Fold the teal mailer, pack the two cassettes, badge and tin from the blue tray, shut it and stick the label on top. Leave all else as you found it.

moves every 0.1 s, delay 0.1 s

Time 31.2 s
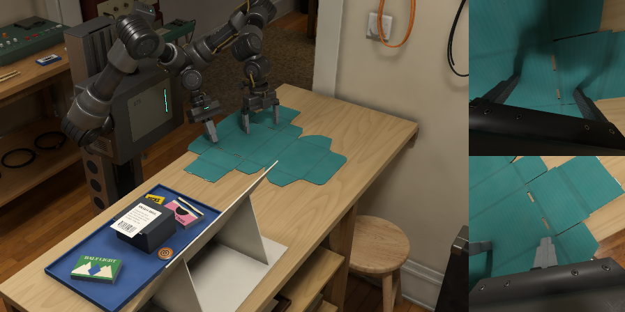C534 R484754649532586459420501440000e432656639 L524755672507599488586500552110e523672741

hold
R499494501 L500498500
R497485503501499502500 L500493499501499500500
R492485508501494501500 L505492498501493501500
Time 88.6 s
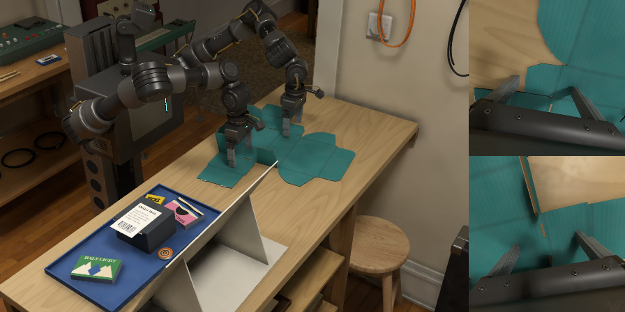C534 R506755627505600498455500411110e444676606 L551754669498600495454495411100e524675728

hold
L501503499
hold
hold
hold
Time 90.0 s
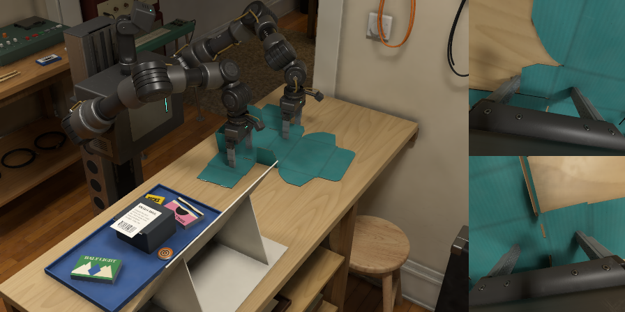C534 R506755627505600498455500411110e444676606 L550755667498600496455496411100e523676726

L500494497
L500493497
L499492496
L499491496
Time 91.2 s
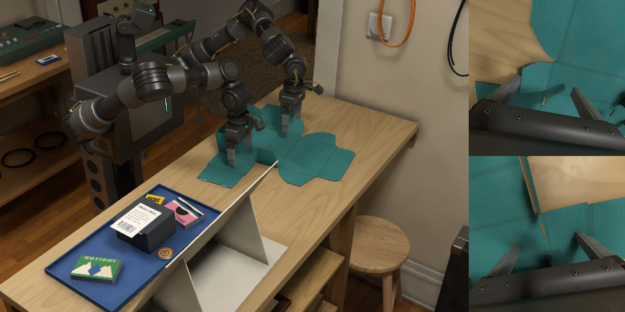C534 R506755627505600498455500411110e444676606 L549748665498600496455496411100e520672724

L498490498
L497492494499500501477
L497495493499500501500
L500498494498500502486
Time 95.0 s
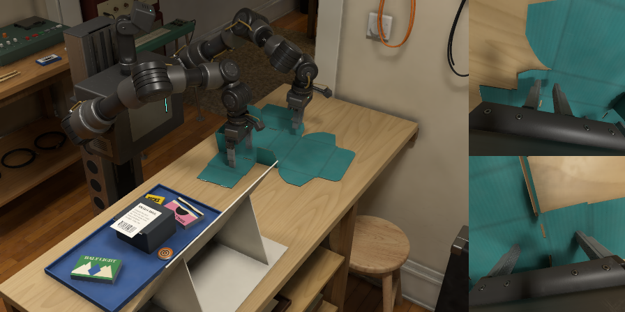C534 R506755627505600498455500411110e444676606 L554746661494600503455500411024e515675709

hold
hold
hold
L501501499500500500495
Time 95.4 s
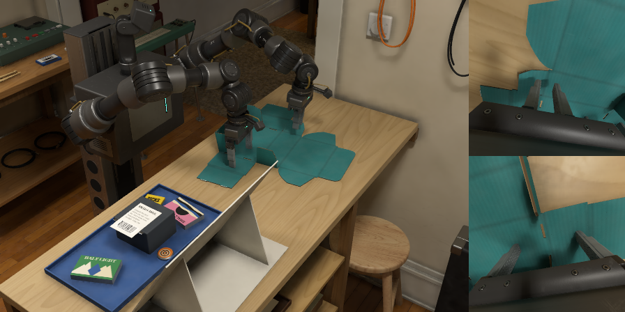C534 R506755627505600498455500411110e444676606 L554746661494600503455500411024e515675708

hold
L501501499500500500495
hold
L501501499500500500495
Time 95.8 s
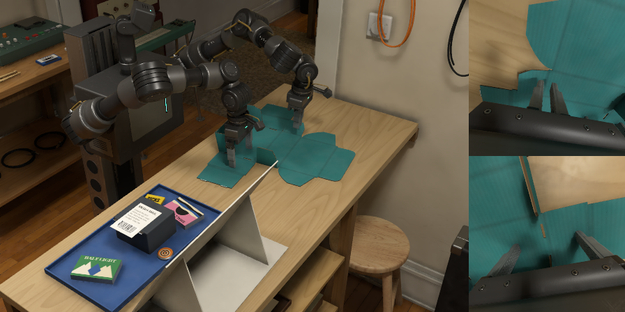C534 R506755627505600498455500411110e444676606 L554746661494600503455500411015e515675708

hold
L501501499500500500497
hold
L502501500500500500497
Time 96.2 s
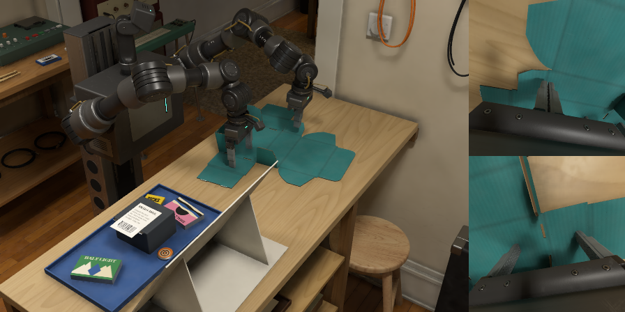C534 R506755627505600498455500411110e444676606 L554746661494600503455500411002e515675709

hold
hold
L501501499
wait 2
L500501506499500500520
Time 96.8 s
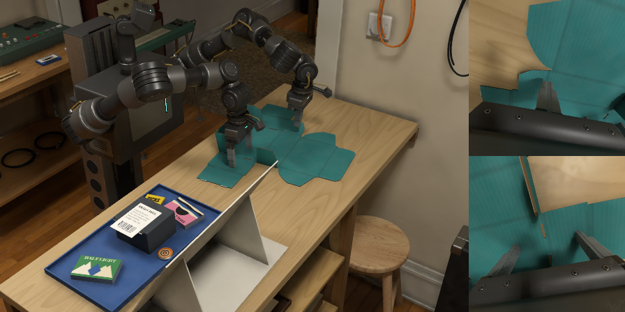C534 R506755627505600498455500411110e444676606 L554746661494600503455500411000e515675709

L499500514497500499540
L499499519496500499500
L498499518495500499540
L498499516495500499540
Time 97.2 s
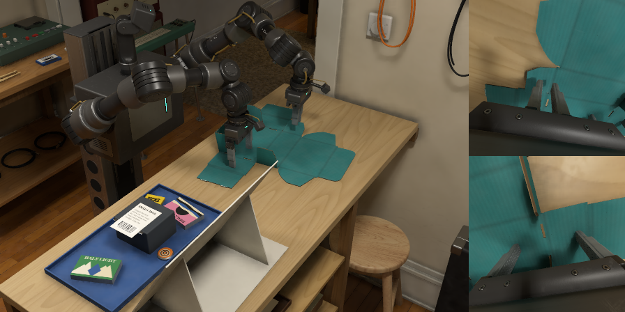C534 R506755627505600498455500411110e444676606 L553746668496600498455496411032e520673722

L498501516496500499533
L498507509498500499500
L498514501499500500509
L499519496
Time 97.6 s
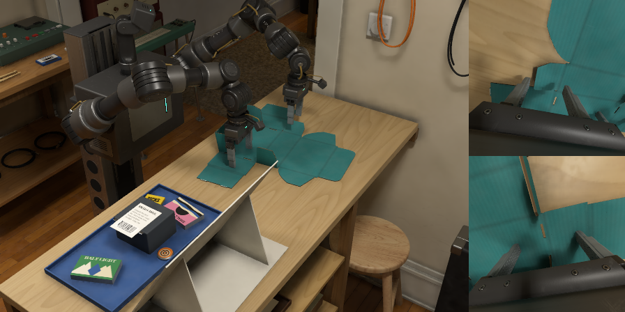C534 R506755627505600498455500411110e444676606 L552748672497600494455493411070e523673732

L499519495e504506499
L498513493
L497504491
L497497492
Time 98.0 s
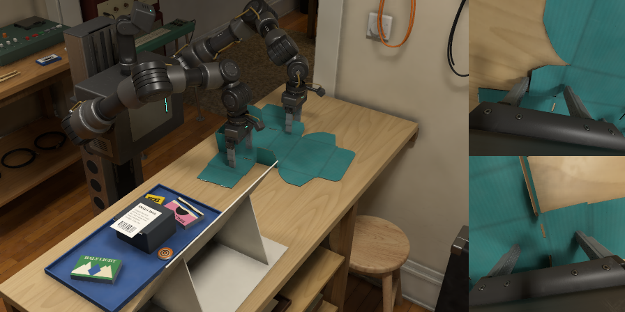C534 R506755627505600498455500411110e444676606 L551753670497600494455493411071e524675731

L498494494500500500503
L498492493500500500497
L498491492500500500493
L497491491
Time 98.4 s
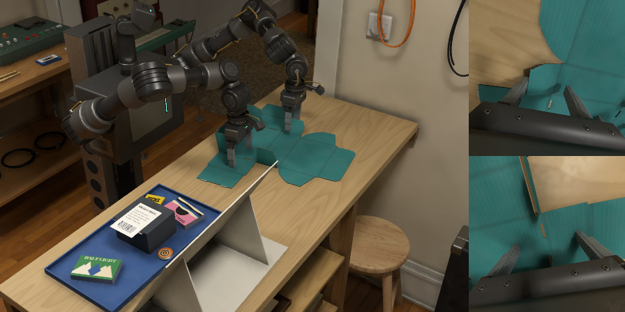C534 R506755627505600498455500411110e444676606 L550749669498600494455494411071e522673729

L497491491499500501487
L497491490
L497492489499501501483
L496494488
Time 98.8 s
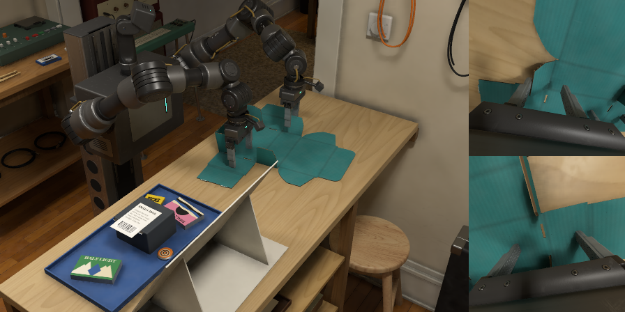C534 R506755627505600498455500411110e444676606 L549745666497600494455493411050e520672726

L495496487498500501490
L495497486
L496499487498500502500
L498500491498500501500
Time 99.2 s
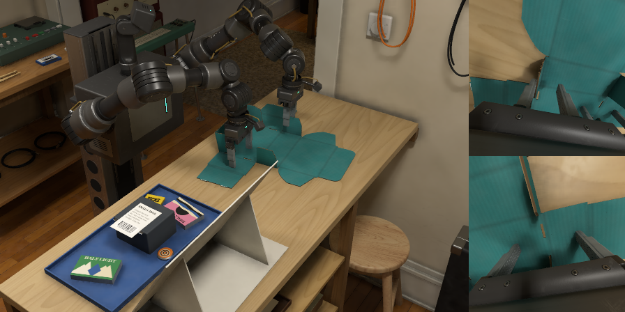C534 R506755627505600498455500411110e444676606 L546743661496600492455491411040e519671723

hold
hold
L500502493499500501494
L497503488498500501492
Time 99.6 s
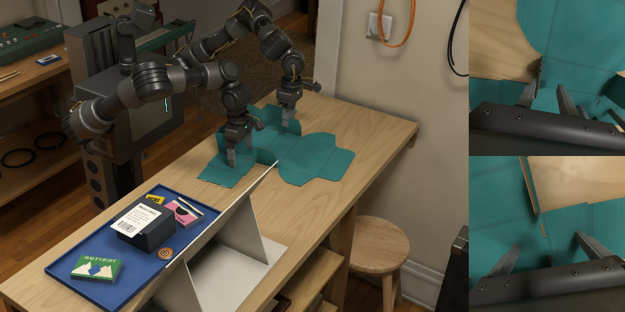C534 R506755627505600498455500411110e444676606 L546743660495599490455489411038e519672723

L495506485498500501500
L495509485498500501500
L495512486
L496513488
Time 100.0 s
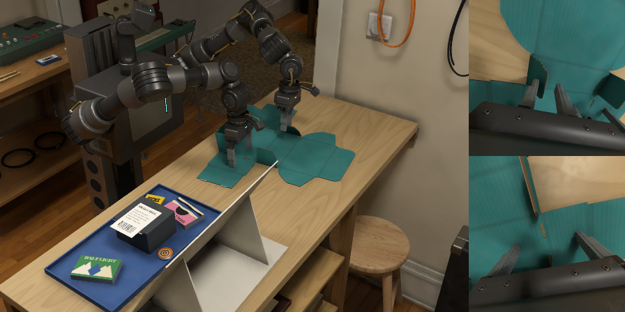C534 R506755627505600498455500411110e444676606 L543746654494599488455487412032e520674721

L497514490
L498514492
L499512495
L499510497
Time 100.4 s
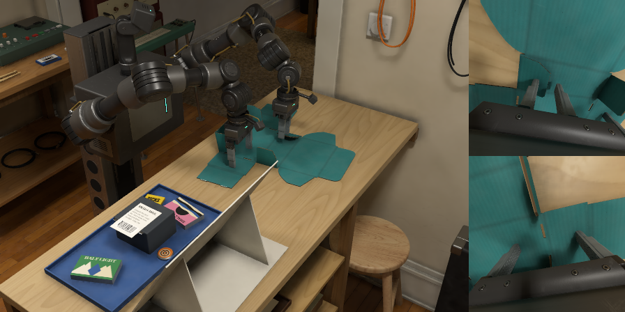C534 R506755627505600498455500411110e444676606 L542751651494599488455486412032e522677719

L500508498
L501506498
L501504498
hold
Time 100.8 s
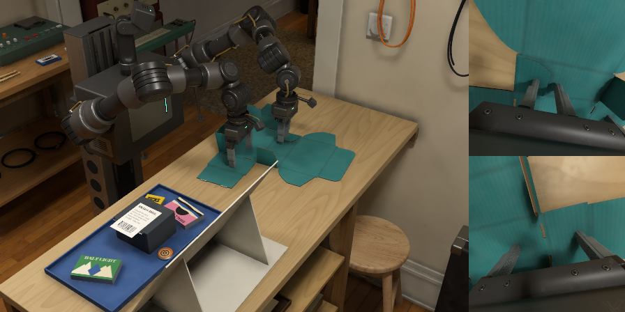C534 R506755627505600498455500411110e444676606 L541753651494599488455486412032e522678719

hold
L502495501
L503488503
L506482508
L508483512
